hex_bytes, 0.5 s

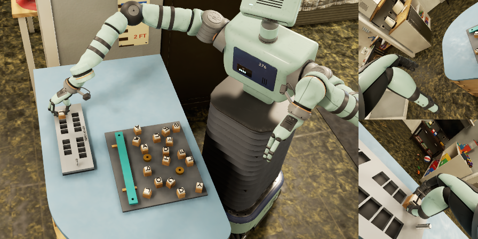R -358 1266 1217, 0 100 0, -95 0 -30, 20, tips 14 23 104, 18 55 105, 4 56 105. L 352 972 842, 0 100 0, 63 0 78, 81, tips 13 10 103, 18 -89 104, 3 -90 105. Base. Camera 1308, 5 72 69, 100 -8 0

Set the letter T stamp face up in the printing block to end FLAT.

7F97F681B800800800EEA800800800800800800800800800800800800800800800000800800800800800800800800800800800800
